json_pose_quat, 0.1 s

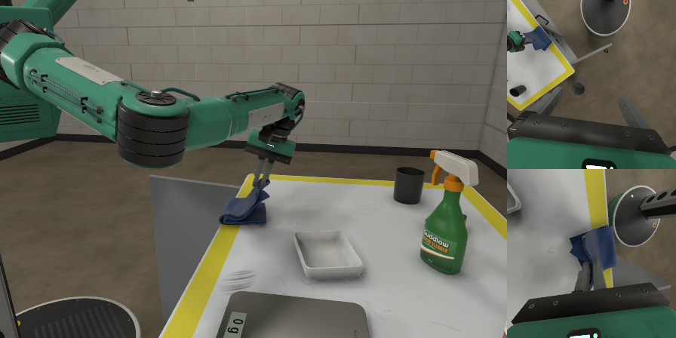R 504 -467 438, -20 19 -96, -70 66 28, 7. L 575 -61 900, 0 0 -100, 0 100 0, 110. Camera 1 -1155 763, 55 77 -32, 82 -58 0
{"right": {"position": [0.504, -0.467, 0.438], "rotation": [0.055, 0.394, -0.908, -0.129], "gripper": 0.007}, "left": {"position": [0.575, -0.061, 0.900], "rotation": [0.001, 0.000, -1.000, -0.001], "gripper": 0.110}}

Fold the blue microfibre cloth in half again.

{"right": {"position": [0.503, -0.465, 0.440], "rotation": [0.057, 0.394, -0.909, -0.126], "gripper": 0.008}, "left": {"rotation": [0.000, 0.000, -1.000, 0.000]}}
